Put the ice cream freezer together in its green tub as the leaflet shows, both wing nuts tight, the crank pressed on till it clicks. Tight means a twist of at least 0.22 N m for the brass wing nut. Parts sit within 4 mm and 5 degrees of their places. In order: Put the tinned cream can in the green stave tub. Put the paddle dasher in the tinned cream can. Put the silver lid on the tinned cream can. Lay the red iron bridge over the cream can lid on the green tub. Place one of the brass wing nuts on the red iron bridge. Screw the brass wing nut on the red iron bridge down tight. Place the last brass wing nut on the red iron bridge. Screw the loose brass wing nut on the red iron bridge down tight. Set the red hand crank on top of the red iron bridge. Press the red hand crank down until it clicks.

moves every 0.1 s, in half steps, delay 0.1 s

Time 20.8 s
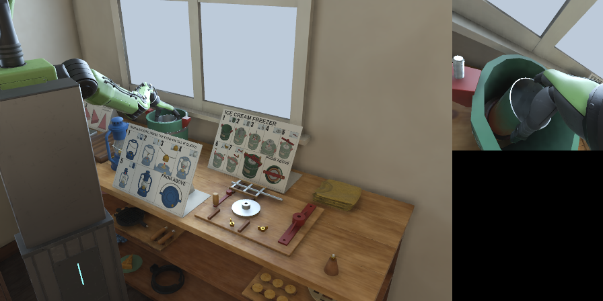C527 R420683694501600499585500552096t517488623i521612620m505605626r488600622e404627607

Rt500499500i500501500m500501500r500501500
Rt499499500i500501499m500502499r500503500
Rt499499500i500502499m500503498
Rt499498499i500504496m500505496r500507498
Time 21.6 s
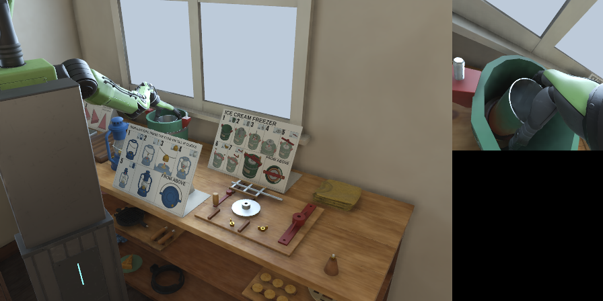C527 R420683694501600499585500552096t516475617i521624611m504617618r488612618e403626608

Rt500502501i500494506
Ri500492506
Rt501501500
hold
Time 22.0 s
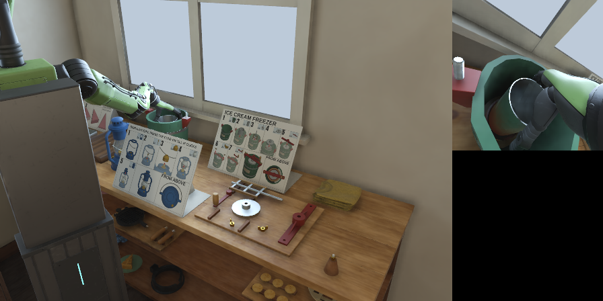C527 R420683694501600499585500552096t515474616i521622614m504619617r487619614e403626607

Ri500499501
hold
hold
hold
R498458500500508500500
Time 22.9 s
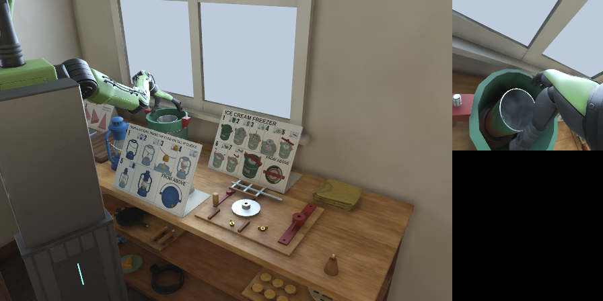C527 R420667695501600499590500543096t515475615i521619616m504619617r488619614e405623609

R528412504520512492500
R536426505526512491500
R535436507531510490500
R531444508533508490500
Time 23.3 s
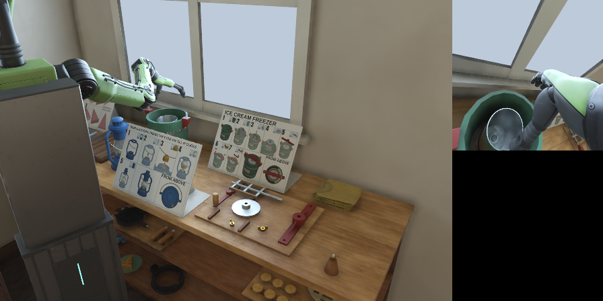C527 R426649696507599514593489534096t515475615i521619616m504619617r488619614e412619609

R525452507530508492500
R513470505519504496500
hold
R500500500
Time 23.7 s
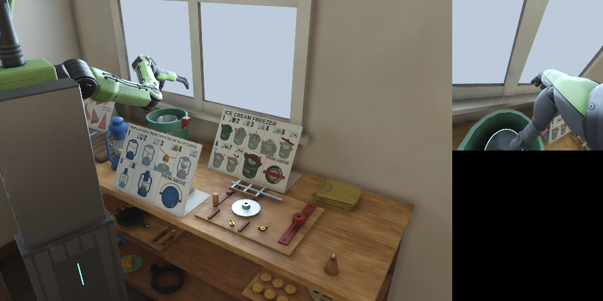C527 R431641698512594531594479528096t515475615i521619616m504619617r488619614e419618606

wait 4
R500500500
hold
R500500500
hold
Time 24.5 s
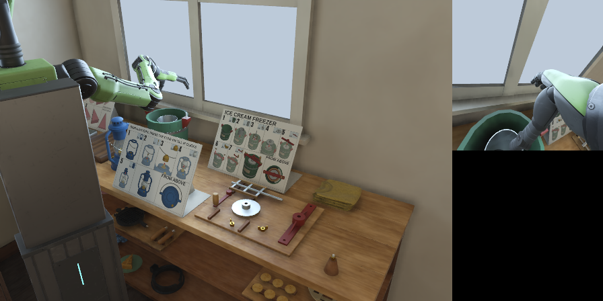C527 R431641698512594531594479528096t515475615i521619616m504619617r488619614e419618605

hold
Ri500499501m500500501
Rt500503502i501496503m500498502r500491503
Rt500507505i502492506m501494505r500457502
Rt501510506i503491506m502490506r501427478
Rt501510506i502490505m502489506r502434453
hold
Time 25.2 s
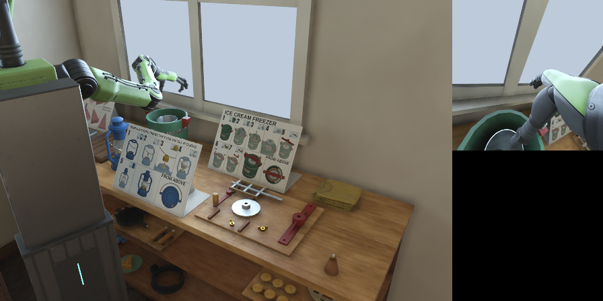C527 R431641698512594531594479528096t516483620i523611622m506612623r489560607e419618605

Rt499504502
Rr501499493
Rr501500494
B499500501
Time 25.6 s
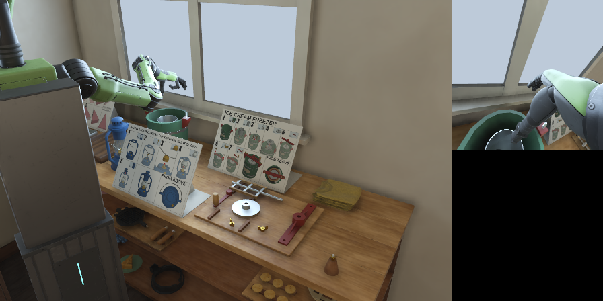C527 R431641698512594531594479528096t515488623i524606624m506607625r490540570e419618605

Rr500500497 B494500503
B487500506
B480500510
B474500514
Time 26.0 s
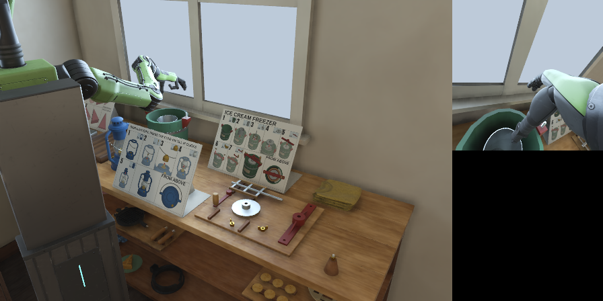C527 R431642697512594531593479529096t515488623i524606624m506606625r490540566e420618604

B467499517
B461499521
B455499522
R500498498 B450499524
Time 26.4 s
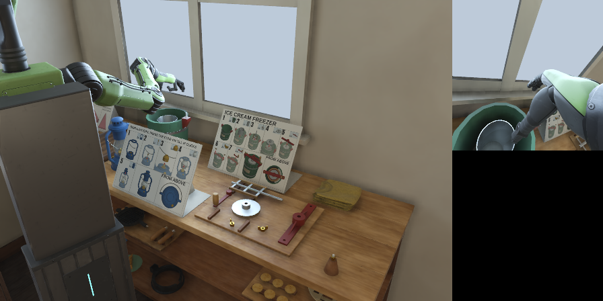C527 R429641689510594531592479534096t515488623i524606624m506606625r490540566e423618596

B445499527
B440498530
B436498532
B433498532
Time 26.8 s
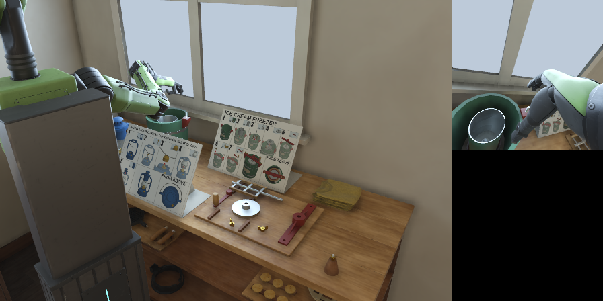C527 R428641675507594532589479541096t515488623i524606624m506606625r490540566e430618583

B431498533
R500500498 B428498535
B426497536
B425497537
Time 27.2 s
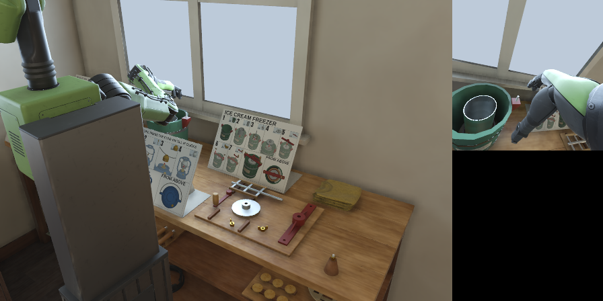C527 R429641659504594533584479550096t515488623i524606624m506606625r490540566e440618568

B425497536
B425497535
B426497535
B427497534
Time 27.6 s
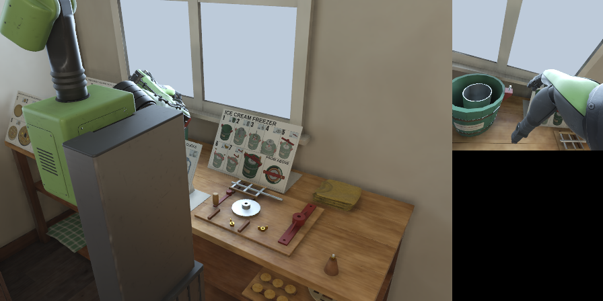C527 R431641641500594533578479559096t515488623i524606624m506606625r490540566e452618552

B429498533
B433498532
R500500502 B436498531
B440498530
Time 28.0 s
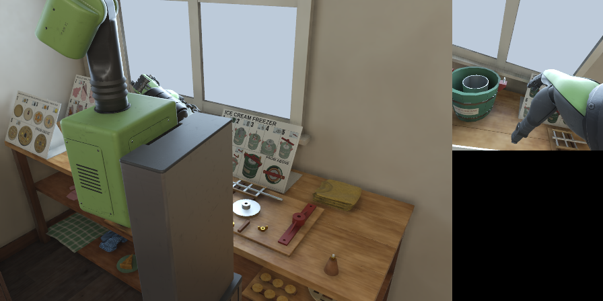C527 R436641625497594533572479566096t515488623i524606624m506606625r490540566e465618538

B444498527
B449498524
B454499521
B461499518
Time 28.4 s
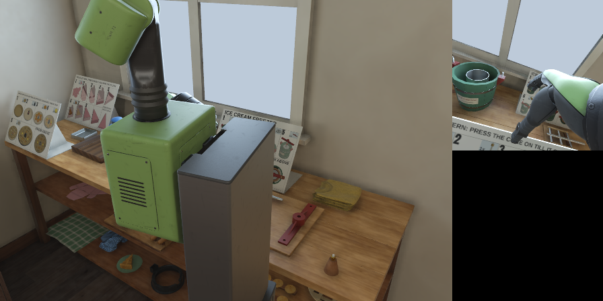C527 R440641613494594533566479572096t515488623i524606624m506606625r490540566e476618528

R500502502 B466499516
B473499513
B479499509
B486499506
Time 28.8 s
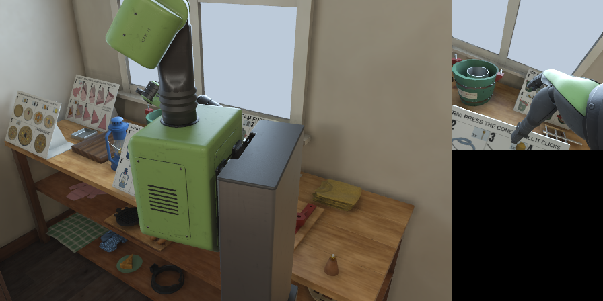C527 R444641606493594532563479575096t515488623i524606624m506606625r490540566e484618523

B493500503
B498500498
B500500487
B500500472
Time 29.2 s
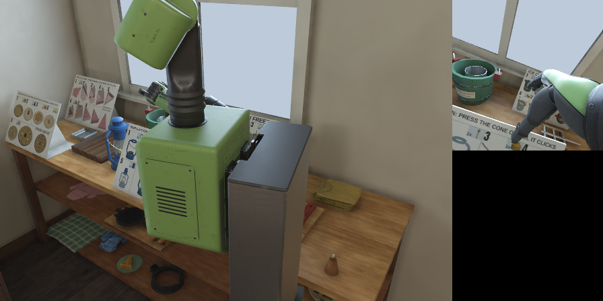C527 R446641605493594532563479575096t515488623i524606624m506606625r490540566e487618521

R504498501500502500500 B500500457
R508498502 B500500444
B500500434
B500500428
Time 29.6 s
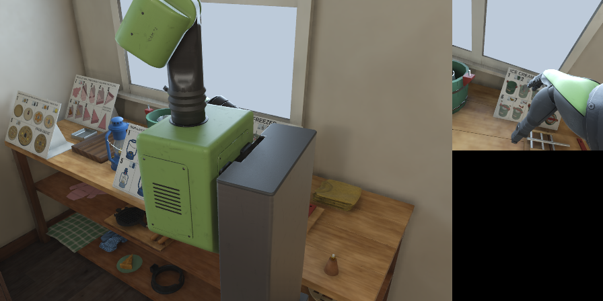C527 R476641610498594533573479565096t515488623i524606624m506606625r490540566e501618521

R500500500 B500500426
B500500426
B500500430
B500500437
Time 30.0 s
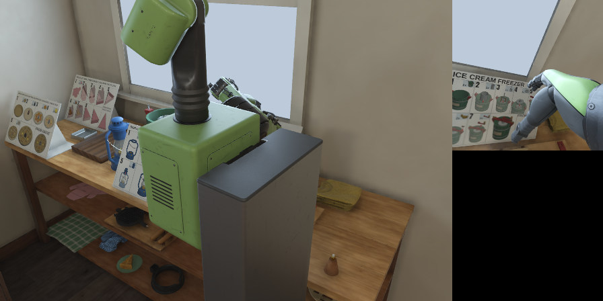C527 R521641609505594533586479547096t515488623i524606624m506606625r490540566e527618517

B500500447
R496500499 B500500460
B500500474
R494498499
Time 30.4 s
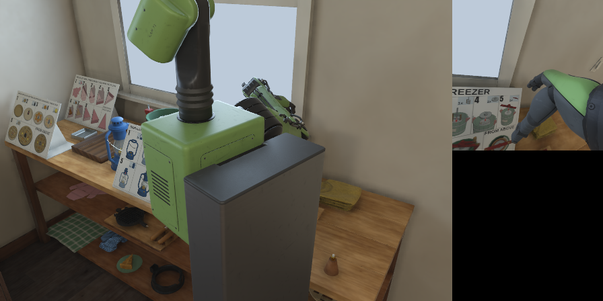C527 R551641603509594532591479535096t515488623i524606624m506606625r490540566e545618510

R494498499500500500500
hold
hold
hold
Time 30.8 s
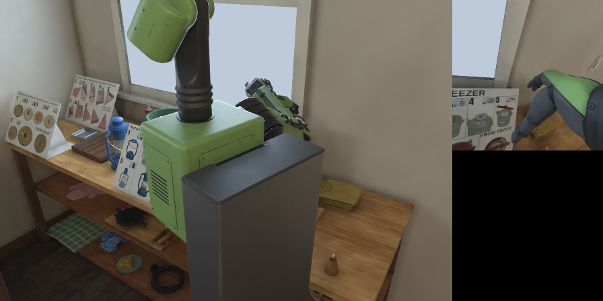C527 R552641602509594532592479534096t515488623i524606624m506606625r490540566e547618509

hold
R500544500501488494500t500508501i500488501m500491500
R500586498500476488500t500512501i500484501m500488500
R502610492503470486500t500511501i500486501m500488500
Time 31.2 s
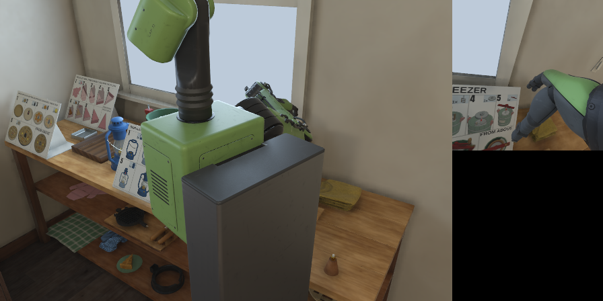C527 R552647602511594532589477539093t515492624i524599625m506602625r490540566e548619508

R502606488506468491500t500512500i500488500m500488500
R502606482507468495500t500512500i500488500m500488500
R500602478506466499500t500512500i500489500m500488500
R498600471507466506500t500512500i500488500m500488500
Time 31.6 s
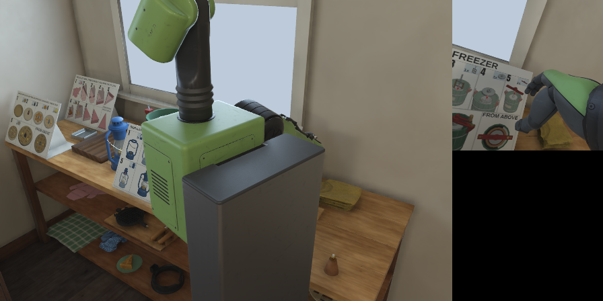C527 R553670599508592538576470557062t515507624i524582625m506586625r490540566e555626498

R499596467508468512500t500511500i500495500m500488500
R498588461508470520500t500510500i500495500m500490500
R499580455505472524500t500502500i500497500m500495500
R498570451505476527500t500503500m500497500
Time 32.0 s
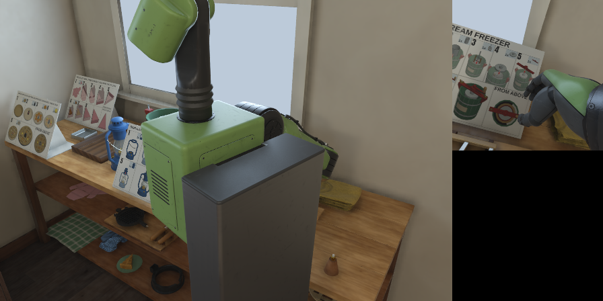C527 R552689592489590543564473572038t515520625i524574626m506573625r490540566e564629488

R496560448502480531500
R495550446499484535500t501513497i499494498m500493498r500500498
R497544446497486534500t500503500i500498500m500499500r501500500
R497538446497488536500t499500500i500501500m500501500r500500501
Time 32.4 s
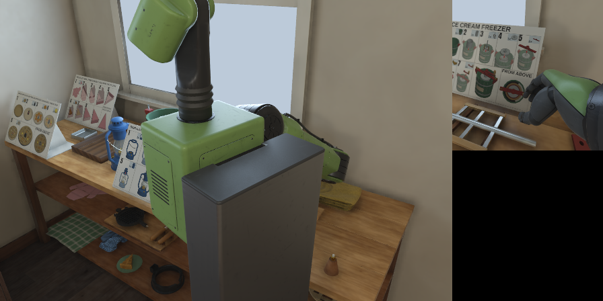C527 R551701581464584540558487580027t516526623i523569625m506568624r490540565e570628481

R498532449495492534500t499495501r500500501
R499518465496496522500i500502500
R499506485
hold
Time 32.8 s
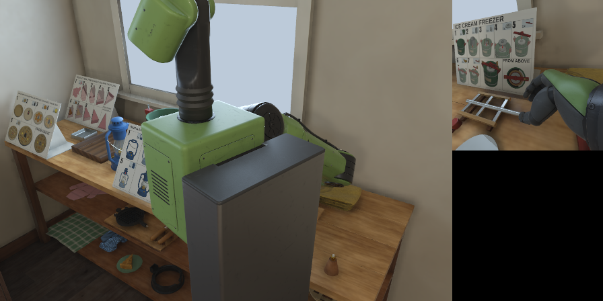C527 R550706573446576535555500583033t515523624i523571625m506571625r490540566e573628476

hold
hold
R502522500502502498500
R502546502
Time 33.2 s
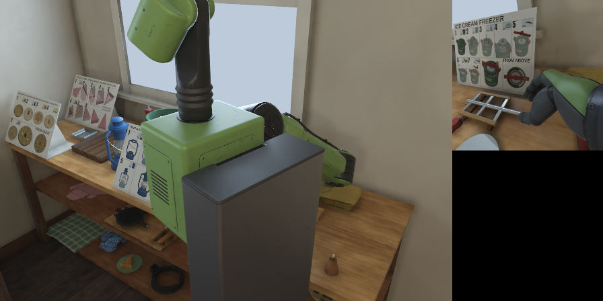C527 R550706573446577535555500583033t515523624i523571625m506571625r490540566e574628476

R498552502502502500500
R498544502502502498500
R500534500
R500526500500502500500
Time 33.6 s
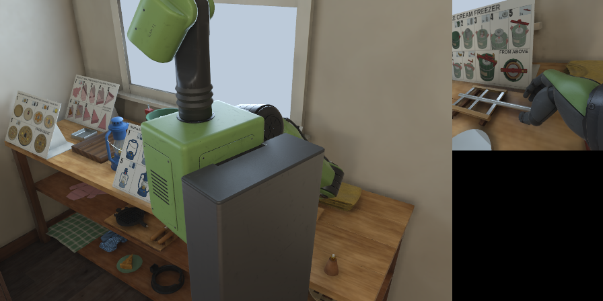C527 R550716573447576537556498583033t515523624i523571625m506571625r490540566e566637476

R500514500
hold
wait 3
R500500500500500500500
hold
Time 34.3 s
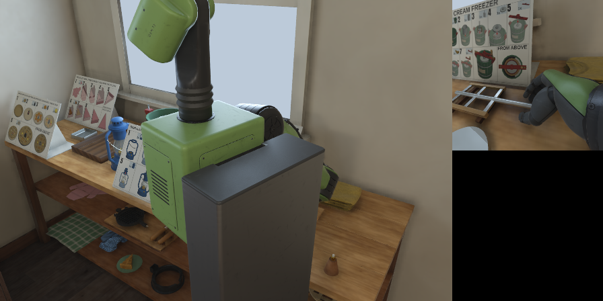C527 R550719573448576538557498582033t515523624i523571625m506571625r490540566e562640476

hold
R500498502
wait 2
Rt500505500i500496500m500496500
hold
Ri500496500m500496500
Rt500504500i500496500m500496500
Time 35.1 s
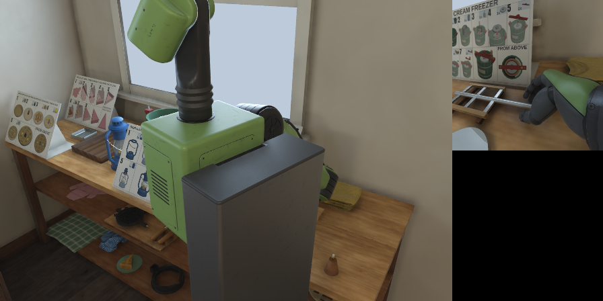C527 R550719573448576538557498582027t515526624i523568625m506568625r490540566e562640476

Rt500503500i500496500m500496500
Rt500503500i500496500m500496500
Rt500503500i500496500m500496500
Rt500504500i500496500m500496500
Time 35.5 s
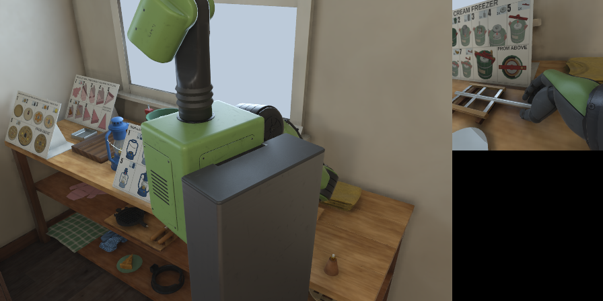C527 R550719573448576538557498582019t515530624i523564625m506564625r490540566e562640476

Ri500496500m500496500
Rt500504500i500495500m500495500
Rt500504500i500495500m500495500
Rt500499500i500495500m500495500
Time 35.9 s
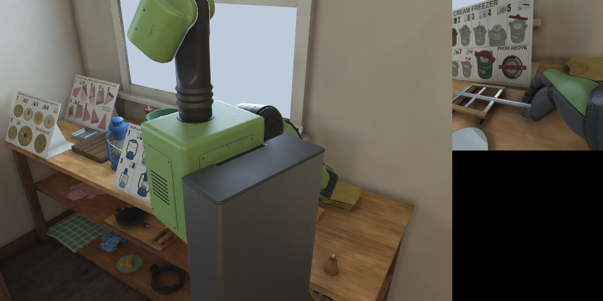C527 R550719573448576538557498582011t515533624i523559625m506559625r490540566e562640476

Ri500500499m500495500
Rt500505499i500498499m500499499
Rt501511497i499498499m500499499r500500497
Ri499497499
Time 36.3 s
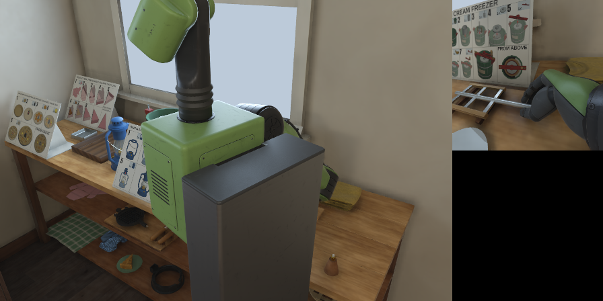C527 R550719573448576538557498582008t515532625i524557625m507555626r490540566e562640476

Rt500507498r500500497
Rr500500497
Ri500496499m499497498r500500497
hold
Rr500501497
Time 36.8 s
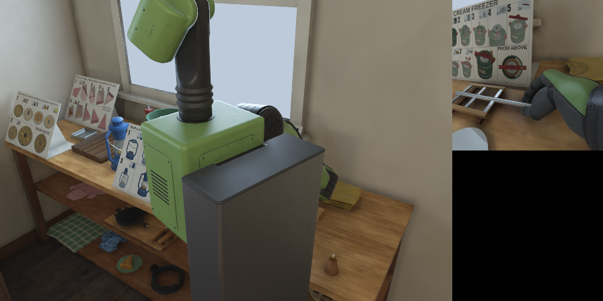C527 R550719573448576538557498582007t515535624i523557625m507556625r490540561e562640476

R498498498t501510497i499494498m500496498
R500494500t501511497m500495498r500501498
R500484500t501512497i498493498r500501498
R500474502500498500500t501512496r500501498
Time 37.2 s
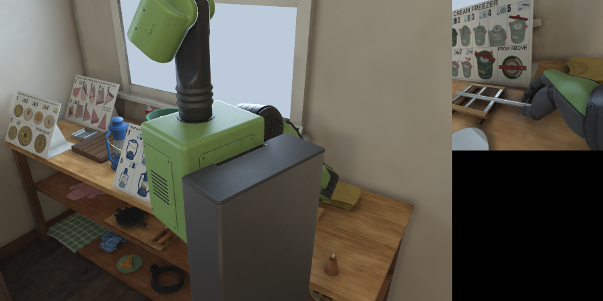C527 R550718573448576538557498582006t515535624i524557625m506556625r490541558e562639476

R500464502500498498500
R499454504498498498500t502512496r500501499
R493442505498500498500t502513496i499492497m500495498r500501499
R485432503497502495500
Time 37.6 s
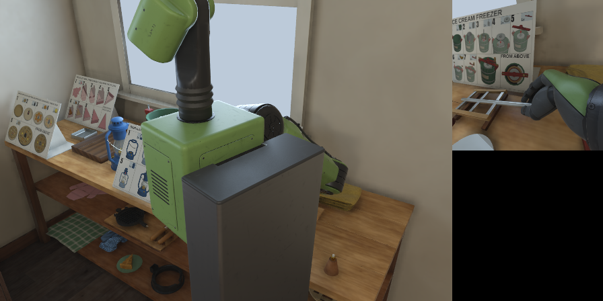C527 R550710574448577537556498583005t515536624i523557626m506555625r490543556e568634476

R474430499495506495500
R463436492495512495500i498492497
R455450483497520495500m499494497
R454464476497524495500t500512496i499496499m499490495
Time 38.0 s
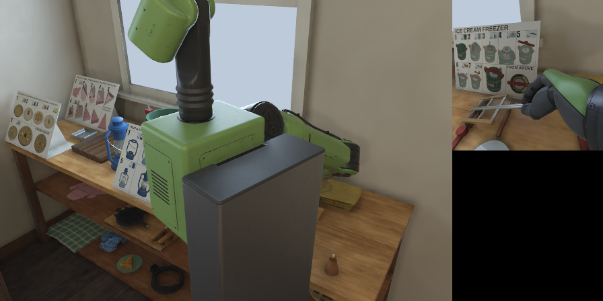C527 R544696574454580538562498579002t516538624i523552624m507558626r490543556e577622478

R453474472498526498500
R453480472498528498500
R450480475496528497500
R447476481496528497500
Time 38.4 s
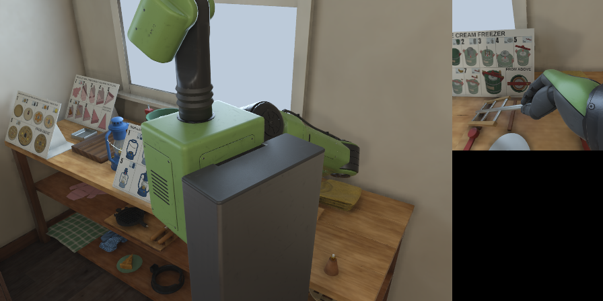C527 R535691568464582545576498565001t516538624i523551624m506557626r490543556e577622478

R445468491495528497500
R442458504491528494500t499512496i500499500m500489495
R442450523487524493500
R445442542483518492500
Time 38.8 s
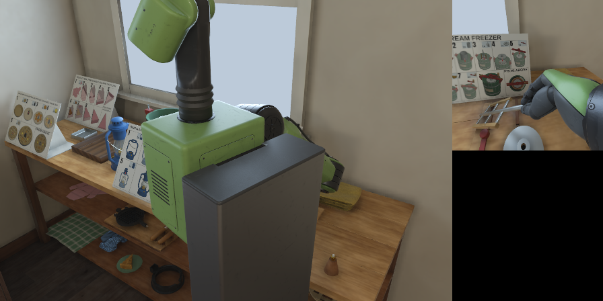C527 R523683567476585547588498548001t516538624i523551624m507557626r490543556e566634479

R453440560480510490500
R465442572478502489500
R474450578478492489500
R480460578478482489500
